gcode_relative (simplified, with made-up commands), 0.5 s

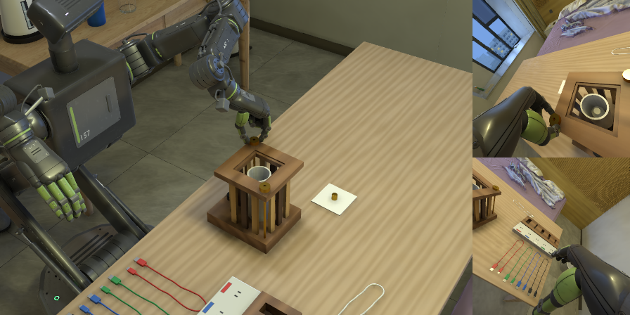R 368 -327 307, 0 0 -100, 100 0 0, 96, tips 15 -12 123, 21 106 124, 4 106 125, -13 107 122, -28 104 102. L 509 149 214, 0 0 -100, -69 -73 0, 11, tips 15 -29 124, 15 -64 126, 6 -45 63, -10 -43 56, -22 -42 51. Base. Camera 1195 -808 1128, -47 61 -64, 80 59 -3

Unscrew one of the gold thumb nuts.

T1 G91 G1 X0.1 Y-0.3 Z-0.1
T2 G91 G1 X0.3 Y-0.2 Z-0.1 A0.0 B0.0 C0.0 S20.6
T2 M100 (thumb) 0.5 8.8 0.4
T2 M100 (index) -0.2 -9.4 0.5
T2 M100 (middle) 0.0 1.3 7.7
T2 M100 (ring) 0.1 2.5 6.3
T2 M100 (little) 0.6 2.2 5.2
